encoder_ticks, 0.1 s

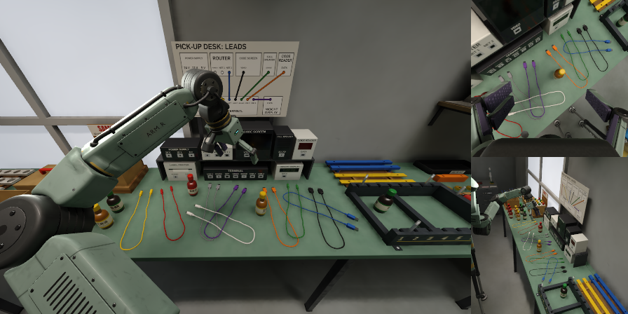R joints -66 103 56 109 -115 -90 -15, 678 -9 296, 27 -33 -90, -61 -78 10, 120. Torso joints 605. Base. Head 0 33. Camera 245 0 575, 84 0 -54, 0 -100 0
1294,3226,2689,3283,740,1018,1872,120,605,0,0,2048,2049,2423

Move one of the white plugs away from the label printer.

1215,3200,2719,3247,810,973,1872,120,605,0,0,2048,2048,2423
